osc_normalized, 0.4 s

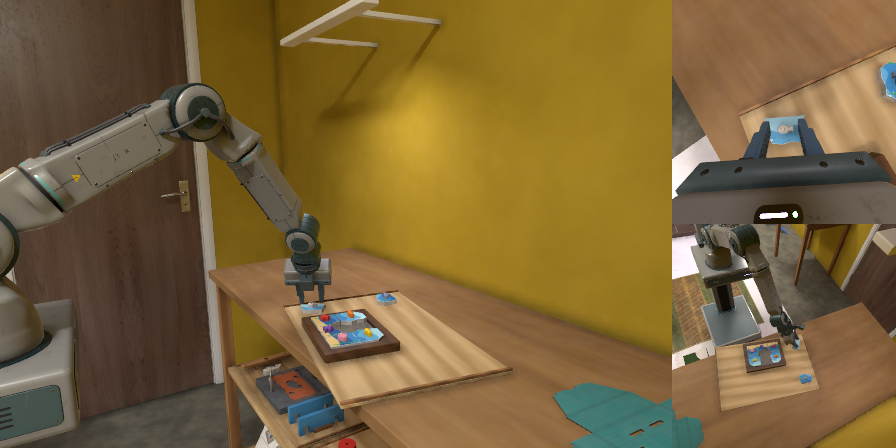R 693 221 44, 28 45 -85, 85 -53 0, 39. Camera 212 -793 423, 48 86 -17, 87 -49 -4

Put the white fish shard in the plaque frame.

[0.000, 0.005, -0.036, -0.007, -0.002, 0.008, 0.29]
